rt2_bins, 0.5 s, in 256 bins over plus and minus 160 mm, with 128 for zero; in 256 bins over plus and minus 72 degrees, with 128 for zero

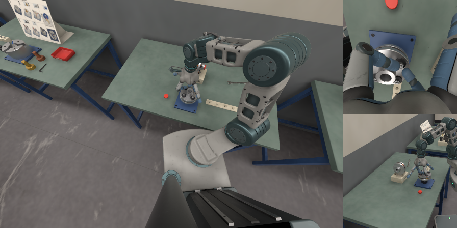R 433 26 104, 0 0 -100, 49 -87 0, 13, tips 0 -13 128, 124 0 138, 0 19 135, -124 0 138. Base. Camera 0 158 684, 42 -4 -91, -9 -100 0

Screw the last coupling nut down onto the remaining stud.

0 128 128 117 127 128 109 244 128 128 128 128 128 128 128 122 122 128 128 128 128 128 128
